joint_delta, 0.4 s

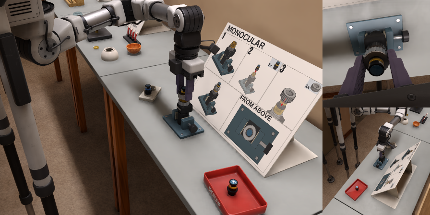R joints -11 94 79 116 81 99 84, 530 -318 118, 0 0 -100, -18 -98 0, 34. Torso joints 621. Base. Camera -81 -909 613, 56 63 -54, 75 -66 1

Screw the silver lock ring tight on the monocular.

R497507507501499490977490
